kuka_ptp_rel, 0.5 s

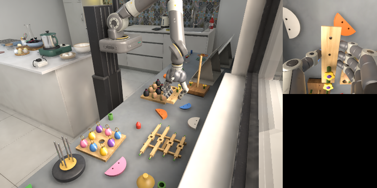R joints -12 54 -35 110 -115 -44 -46, 533 -129 924, -3 5 -100, -100 3 3, 39, tips 0 -32 176, 30 30 178, 0 30 178, -30 30 178. Torso joints 922. Base. Camera 840 -1044 1451, -45 76 -48, 87 49 -3

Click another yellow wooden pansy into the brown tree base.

PTP_REL {A1 8.06, A2 -1.14, A3 -0.83, A4 4.32, A5 0.42, A6 4.19, A7 -15.60}
GRIP(24.0)
